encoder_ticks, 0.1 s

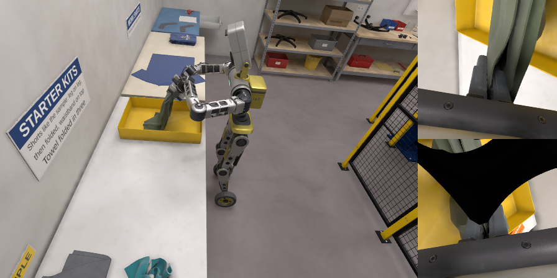R joints 66 30 -60 115 42 -84 -18, 510 -46 1101, 65 28 -71, 76 -12 64, 6. L joints 90 29 -85 110 51 -90 -16, 521 77 1110, 65 4 -76, -75 11 -65, 4. Torso joints 486. Base. Camera 359 1372 2010, -9 -72 -68, -99 2 11
2795,2395,1362,3361,2531,1092,1840,6,3076,2379,1082,3299,2633,1025,1863,4,486,0,0,2048

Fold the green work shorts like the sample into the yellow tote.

2780,2404,1357,3393,2524,1083,1854,4,3064,2388,1077,3336,2624,1012,1891,5,486,0,0,2048
